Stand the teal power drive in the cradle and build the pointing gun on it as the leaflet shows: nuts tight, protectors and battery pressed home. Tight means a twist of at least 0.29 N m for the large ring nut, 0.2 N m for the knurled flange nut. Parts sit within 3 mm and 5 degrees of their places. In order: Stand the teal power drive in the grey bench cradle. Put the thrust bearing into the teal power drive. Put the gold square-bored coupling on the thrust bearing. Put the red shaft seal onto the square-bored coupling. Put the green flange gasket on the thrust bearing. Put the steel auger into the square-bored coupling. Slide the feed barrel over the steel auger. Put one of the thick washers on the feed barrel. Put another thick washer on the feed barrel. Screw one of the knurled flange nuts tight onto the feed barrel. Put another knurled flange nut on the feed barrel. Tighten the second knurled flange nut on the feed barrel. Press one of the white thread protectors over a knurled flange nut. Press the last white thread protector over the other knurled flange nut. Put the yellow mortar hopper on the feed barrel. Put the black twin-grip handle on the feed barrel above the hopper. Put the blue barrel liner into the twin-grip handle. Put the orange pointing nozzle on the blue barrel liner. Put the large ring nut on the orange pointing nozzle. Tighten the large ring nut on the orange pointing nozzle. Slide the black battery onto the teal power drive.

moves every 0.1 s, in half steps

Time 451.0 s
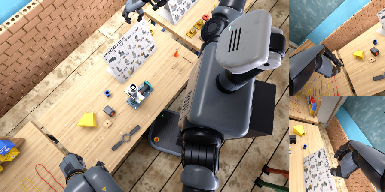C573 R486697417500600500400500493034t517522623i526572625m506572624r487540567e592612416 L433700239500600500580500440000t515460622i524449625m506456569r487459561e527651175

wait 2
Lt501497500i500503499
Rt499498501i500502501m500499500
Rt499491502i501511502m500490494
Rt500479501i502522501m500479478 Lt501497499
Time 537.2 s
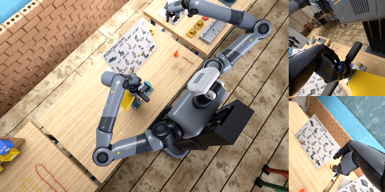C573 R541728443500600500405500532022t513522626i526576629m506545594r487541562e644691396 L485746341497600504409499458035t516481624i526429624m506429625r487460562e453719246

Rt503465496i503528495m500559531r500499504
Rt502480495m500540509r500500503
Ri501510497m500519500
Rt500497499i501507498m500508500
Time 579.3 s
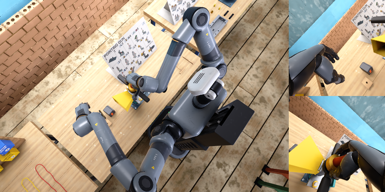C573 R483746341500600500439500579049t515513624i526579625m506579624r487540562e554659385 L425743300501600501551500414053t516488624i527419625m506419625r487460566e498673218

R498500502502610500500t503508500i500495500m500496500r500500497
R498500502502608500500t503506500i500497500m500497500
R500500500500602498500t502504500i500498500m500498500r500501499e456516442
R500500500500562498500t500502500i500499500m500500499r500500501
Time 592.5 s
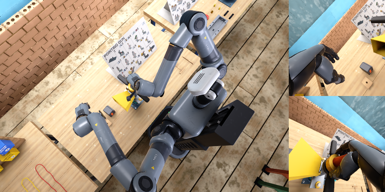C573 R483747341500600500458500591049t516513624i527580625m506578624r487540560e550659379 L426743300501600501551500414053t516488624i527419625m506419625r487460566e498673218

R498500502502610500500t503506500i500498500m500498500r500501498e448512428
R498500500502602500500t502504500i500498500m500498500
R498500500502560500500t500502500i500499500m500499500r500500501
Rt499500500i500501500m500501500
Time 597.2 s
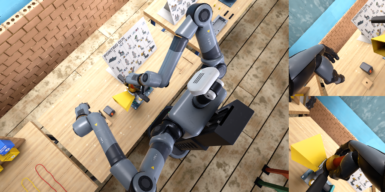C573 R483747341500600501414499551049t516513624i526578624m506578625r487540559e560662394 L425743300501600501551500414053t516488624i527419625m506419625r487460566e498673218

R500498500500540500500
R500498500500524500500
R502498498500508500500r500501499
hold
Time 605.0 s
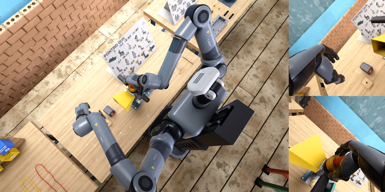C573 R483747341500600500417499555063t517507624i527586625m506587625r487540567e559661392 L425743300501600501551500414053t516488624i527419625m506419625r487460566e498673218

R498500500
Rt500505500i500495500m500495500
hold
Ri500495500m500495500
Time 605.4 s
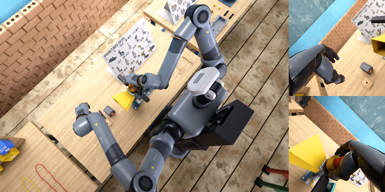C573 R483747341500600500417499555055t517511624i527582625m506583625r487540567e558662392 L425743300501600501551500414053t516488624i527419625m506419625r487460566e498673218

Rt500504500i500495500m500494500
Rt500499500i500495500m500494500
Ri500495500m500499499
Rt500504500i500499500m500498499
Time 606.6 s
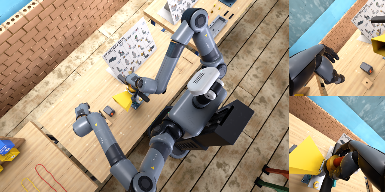C573 R483747341500600500436500577049t516513623i526578625m506579625r487540560e554660385 L425743300501600501551500414053t516488624i527419625m506419625r487460566e498673218

R502500500500542500500r500501497
R502500500502532500500
R502500500500516500500
Rt502519497r500501499
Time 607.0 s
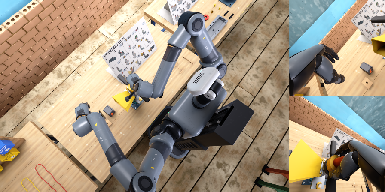C573 R483747341499600501453499588049t516513623i526578625m506579625r487541557e550659380 L425743300501600501551500414053t516488624i527419625m506419625r487460566e498673218

R502500500500500500500
hold
hold
R502500500500514500500
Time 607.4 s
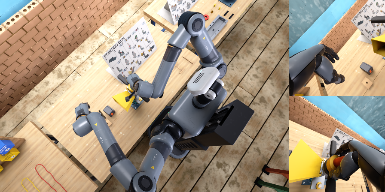C573 R483747341499600501454499589049t517513623i526578625m506579625r487542557e550659380 L425743300501600501551500414053t516488624i527419625m506419625r487460566e498673218

R502500500500530500500e488498476
R500500500500534498500
R500500500500534500500
R502500500500534500500
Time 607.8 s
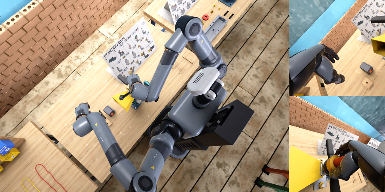C573 R483747341499600501478499597049t517513623i526578625m506579625r487542557e547660375 L425743300501600501551500414053t516488624i527419625m506419625r487460566e498673218

R502498500500534500500
R502500500500534500500
R502498500500532500500
R502498500500520500500
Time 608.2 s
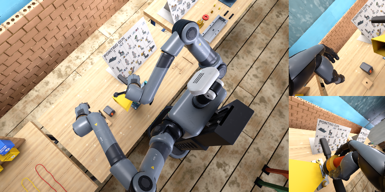C573 R483747341500600501502499600049t517513623i526578625m506579625r487542557e544661371 L425743300501600501551500414053t516488624i527419625m506419625r487460566e498673218

hold
hold
hold
hold
R500500500498510500500
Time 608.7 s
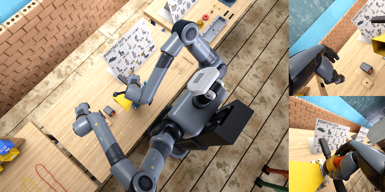C573 R483747341500600501503499600049t517513623i526578625m506579625r487542557e543661371 L425743300501600501551500414053t516488624i527419625m506419625r487460566e498673218

R500498500498520500500
R502498500500524500500e494500484
R502500500500522500500
R502498498500514500500
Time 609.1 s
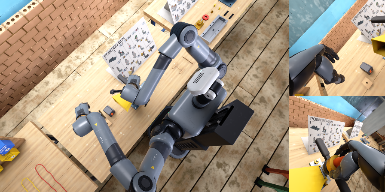C573 R483747341500600501520499598049t517513623i526578625m506579625r487542557e542662368 L425743300501600501551500414053t516488624i527419625m506419625r487460566e498673218

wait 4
Rt501510499i500495499m500495499
Rt500499500i500499500m500499500
Ri500501500m500501500
R500500500t500499500i500501500m500501500
Rt500498500i500502500m500502500
Rt500497500i500502500m500503500
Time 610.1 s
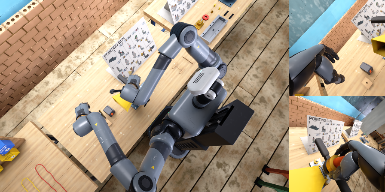C573 R483747341500600501520499598054t517511623i527581625m506581625r487542557e542662368 L425743300501600501551500414053t516488624i527419625m506419625r487460566e498673218

Rt500495500i501507500m500506500r500499504
Ri500505500r500498506
Rt500498500m500503500r500498506
Rr500499505
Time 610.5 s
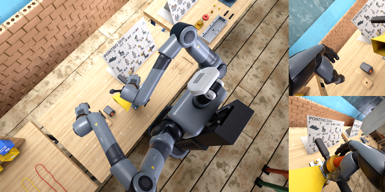C573 R483747341500600501520499598064t517507624i527586625m506587625r487540562e542662368 L425743300501600501551500414053t516488624i527419625m506419625r487460566e498673218

Rr500500504
hold
hold
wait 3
R500498500500498500500
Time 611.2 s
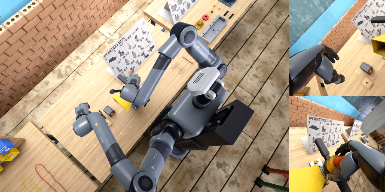C573 R483747341500600501520499598064t517507623i527586625m506587625r487540566e542662368 L425743300501600501551500414053t516488624i527419625m506419625r487460566e498673218

hold
R502498500500496500500
R502500500500490500500
R500500500500454500500
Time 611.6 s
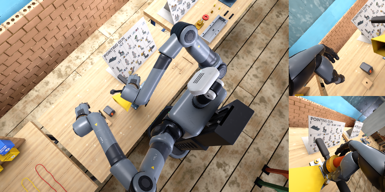C573 R483746341500600501516499599064t517507623i527586625m506587625r487540566e542662368 L425743300501600501551500414053t516488624i527419625m506419625r487460566e498673218

R500500500500418500500
R502500500500400500500e548484558
R502500500500398500500
R502500500500398502500
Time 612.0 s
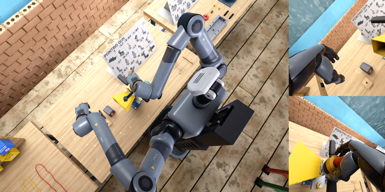C573 R483746341500600501450499586064t517507623i527586625m506587625r487540566e551659380 L426743300501600501551500414053t516488624i527419625m506419625r487460566e498673218

R502500500498404500500e556512580
R502500500498438500500
hold
hold
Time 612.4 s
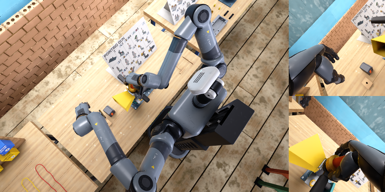C573 R483747341500600501416500555064t517507623i527586625m506587625r487540566e559661391 L426743300501600501551500414053t516488624i527419625m506419625r487460566e498673218

hold
hold
hold
R500500500t500503500i500497500m500497500
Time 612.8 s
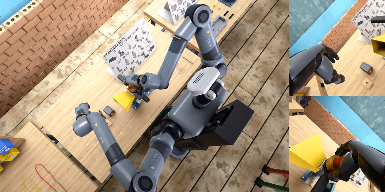C573 R483747341500600501416500555064t517507623i527586625m506587625r487540566e559661392 L425743300501600501551500414053t516488624i527419625m506419625r487460566e498673218

Rt500505500i500495500m500495500
Rt500505500m500495500
R500500500t500505500i500495500m500495500
Rt500504500i500495500m500495500
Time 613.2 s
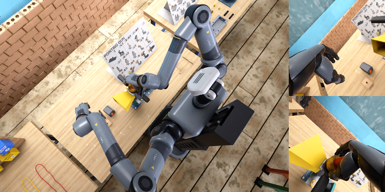C573 R483747341500600501416500555054t517511624i527581625m506581625r487540566e558661391 L425743300501600501551500414053t516488624i527419625m506419625r487460566e498673218

Rt500499500i500495500m500494500
Ri500495500m500499500
Rt500507500i500498500m500497499
Rt501515498i500496499m500495498r500500497
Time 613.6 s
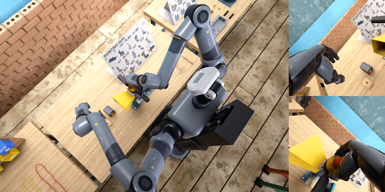C573 R482747341500600501416500555051t517511624i526577625m506579625r487540566e558661391 L425743300501600501551500414053t516488624i527419625m506419625r487460566e498673218

Rt501521497i500493499m500491498
R502500500500502500500i499492499m500491498r500500497
R500500502500518500500t501519498i499490499m500489498r500500497
R500498502500534500500r500500497
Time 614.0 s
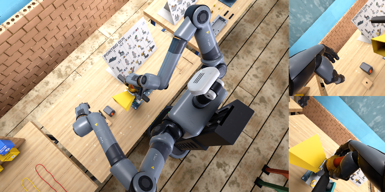C573 R483747341500600500419500559048t517514623i526578625m506579625r487540563e557661390 L425743300501600501551500414053t516488624i527419625m506419625r487460566e498673218

R500498502500542500500r500500497
R500500500500544500500
R502500500500542500500t501520497r500501497e478492460
R502500500502540500500
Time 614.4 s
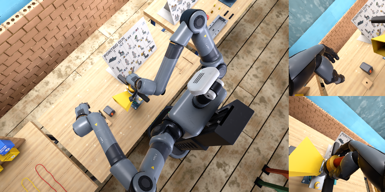C573 R483747341500600500442500582048t516513624i526577625m506579625r487541559e552659383 L425743300501600501551500414053t516488624i527419625m506419625r487460566e498673218

R502500500502524500500
R502500500500508500500r500501499
hold
hold
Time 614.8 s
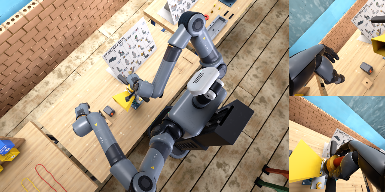C573 R483747341499600501452499588048t516514624i526577625m506579625r487542557e551659380 L425743300501600501551500414053t516488624i527419625m506419625r487460566e498673218

hold
R502500500500514500500
R502498500500528500500
R502498500500534500500
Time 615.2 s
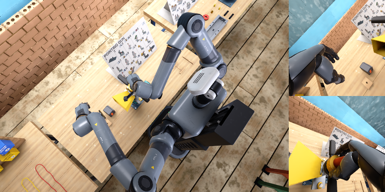C573 R483747341499600501461499592048t516514624i526577625m506579625r487542557e549659378 L425743300501600501551500414053t516488624i527419625m506419625r487460566e498673218

R502500500500534500500
R502498500500534500500
R502498500500534500500
R502498500500534500500t503519497r500501499
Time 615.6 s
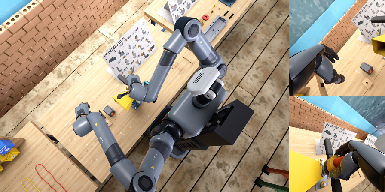C573 R482747341499600501486499599048t516514624i526577625m506579625r487542557e546660373 L425743300501600501551500414053t516488624i527419625m506419625r487460566e498673218

R502498500500532498500
R502498500500520500500
R502498500500508500500
hold
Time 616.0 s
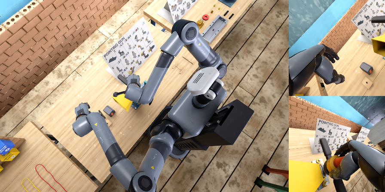C573 R482747341500600501501499600048t515514624i526577625m506579625r486543556e544661371 L425743300501600501551500414053t516488624i527419625m506419625r487460566e498673218

hold
hold
R502498500500510500500e498496488
R502498500500520500500t505520497
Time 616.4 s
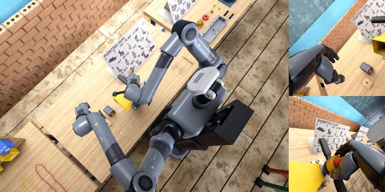C573 R482747341500600501506499600048t515514624i526577625m506579625r486543556e543661370 L425743300501600501551500414053t516488624i527419625m506419625r487460566e498673218

R502498500500524500500
R502498500500524500500
R504500500500516500500
hold
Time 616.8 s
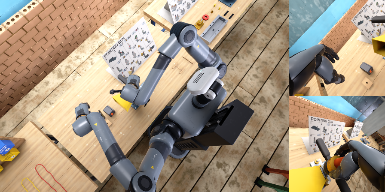C573 R482747341500600501518499598048t515514624i526577625m506580625r486543556e542662368 L425743300501600501551500414053t516488624i527419625m506419625r487460566e498673218

hold
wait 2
R502500500500500500500
Rt507520497
hold
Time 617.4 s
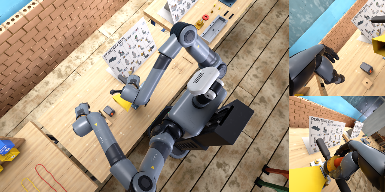C573 R482747341500600501517499598048t516514624i526577625m506580625r486543556e542662368 L425743300501600501551500414053t516488624i527419625m506419625r487460566e498673218

hold
R500500500500500500500
hold
hold
hold
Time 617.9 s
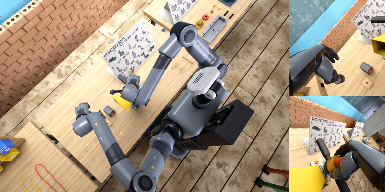C573 R482747341500600501516499599048t517514624i526577625m506580625r486543556e542662368 L425743300501600501551500414053t516488624i527419625m506419625r487460566e498673218

Rt503514498i499494499m500492498
Rt501504500i500498500m500497500
Rt500499500i500501500m500501500
Rt500499500i500501500m500501500
Rt500498500i500502500m500502500
Rt500498500i500502500m500502500
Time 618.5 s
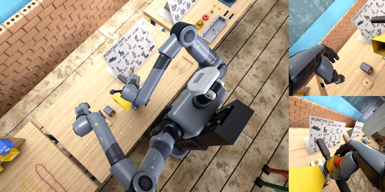C573 R482747341500600501517499599054t517511624i527580625m506583625r486543556e542662368 L425743300501600501551500414053t516488624i527419625m506419625r487460566e498673218

Rt500494500i501507500m500505500r500499502
Rt500495500i501508500r500498506
Rt500497500i501505500m500503499r500497507
Rr500498506
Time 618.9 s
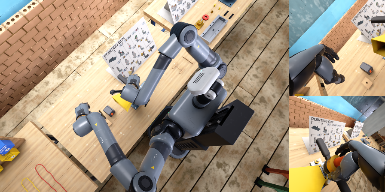C573 R482747341500600501517499599064t517507624i527587625m506587625r487540562e542662368 L425743300501600501551500414053t516488624i527419625m506419625r487460566e498673218

Rr500500504
Ri500499500r500500503
Rm500499500
hold
Rr500500501
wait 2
Rt500499500i500501500m500502500
hold
R502498500m500501500
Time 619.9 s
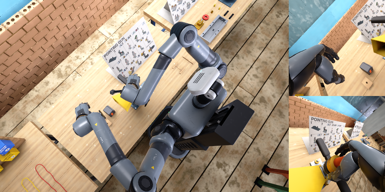C573 R482747341500600501517499599065t517506624i527587625m506588624r487540567e542662368 L425743300501600501551500414053t516488624i527419625m506419625r487460566e498673218

R502494500500502500500i500501500
R502488500500504500500
R502476500
R502472500
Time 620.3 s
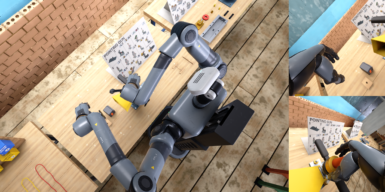C573 R483744341499600501519499598066t517506624i527588625m506588624r487540567e543661368 L425743300501600501551500414053t516488624i527419625m506419625r487460566e498673218

R502482500
R500494500
hold
hold
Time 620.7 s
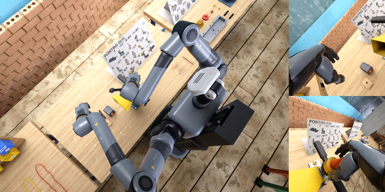C573 R483741341500600501519499598066t517506624i527588625m506588624r487540567e544660368 L425743300501600501551500414053t516488624i527419625m506419625r487460566e498673218

R500486500m500501500e510486486
R502468500e522474476
R502442500e526474484
R502428502e526480496
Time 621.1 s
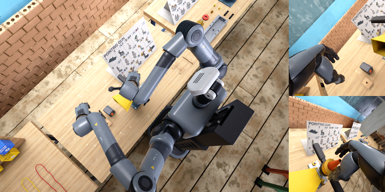C573 R483734341499600501519499598066t517506624i527588625m506588624r487540567e547656366 L425743300501600501551500414053t516488624i527419625m506419625r487460566e498673218

R502432508500498500500
R504446520500494500500
R510472542500486500500
R516496566500478500500
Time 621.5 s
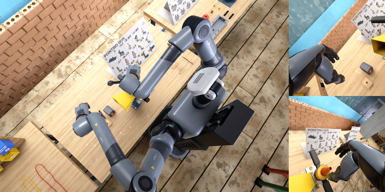C573 R484723346499600501514499599066t517506624i527588625m506589624r487540567e554653370 L425743300501600501551500414053t516488624i527419625m506419625r487460566e498673218

R522512586500470498500
R524516596500466500500e562502578
R524518600500466500500e568510580
R526516598500466500500e570526586
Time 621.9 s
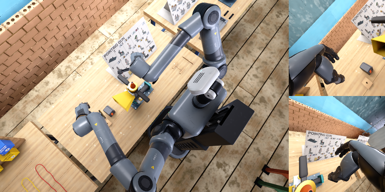C573 R488726366500600500489500599066t517506624i527588625m506589624r487540567e566654387 L425743300501600501551500414053t516488624i527419625m506419625r487460566e498673218

R528518598502466500500
R530518596502466500500
R534518594500466500500
R540518594500466500500
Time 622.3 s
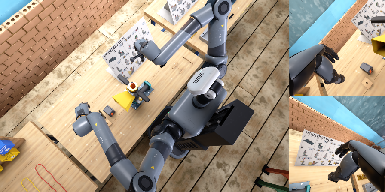C573 R495730387501600500463500593066t517506624i527588625m506589624r487540567e585663404 L425743300501600501551500414053t516488624i527419625m506419625r487460566e498673218

R546518592500464500500e610556545
R552518588500464500500e614560531
R558518584502466502500e616568521
R562518582502466502500
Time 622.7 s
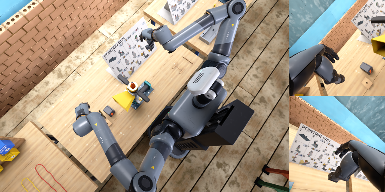C573 R506734407500600500439500580066t517506624i527588625m506589624r487540567e609676412 L425743300501600501551500414053t516488624i527419625m506419625r487460566e498673218

R566516580500466500500
R570518576500468498500
R572518572500468498500
R572518568500466500500
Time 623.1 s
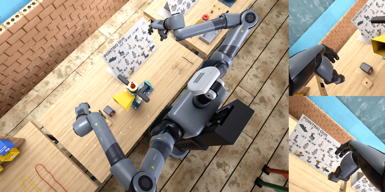C573 R521738424501600500421501562066t517506624i527588625m506589624r487540567e632693409 L425743300501600501551500414053t516488624i527419625m506419625r487460566e498673218

R572518568500466500500
R570518566500468498500e552550466
R562514556502472498500e534542474
R548510546502478500500e520526482
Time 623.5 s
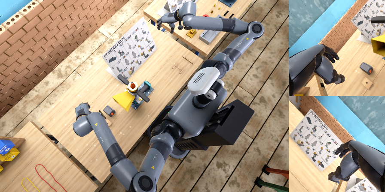C573 R535742438500600500409500541066t517506624i527588625m506589624r487540567e644704401 L426743300501600501551500414053t516488624i527419625m506419625r487460566e498673218

R534508534500484500500e510514490
R522504522500490500500
R512502510500494498500
R504500502500498498500
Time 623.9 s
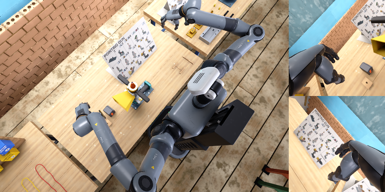C573 R541743443500600500405500533066t517506624i527588625m506589624r487540567e646706400 L425743300501600501551500414053t516488624i527419625m506419625r487460566e498673218

hold
hold
hold
R500490500e500492500 L500490500e500488500
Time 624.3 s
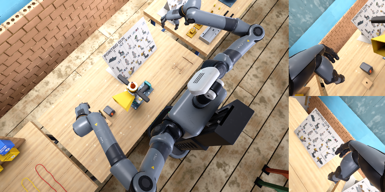C573 R541743443500600500405500533066t517506624i527588625m506589624r487540567e645706400 L425743300501600501551500414053t516488624i527419625m506419625r487460566e498673218

R500474500e500476500 L500474500e500472500
R500460500e500462500 L500458500e500462500
R500450500e500458500 L500450500e502460498
R500450500e500458500 L500450500e502460498
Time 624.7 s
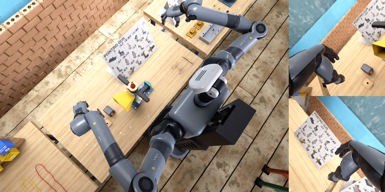C573 R541735443500600500405500533066t517506624i527588625m506589624r487540567e645699400 L425735300501600501551500414053t516488624i527419625m506419625r487460566e498666218

R500456500e500460500 L500458500e500460500
R500468500e502462498 L500468500e500460500
R500482500e502468498 L500482500e498466502
Le498484500
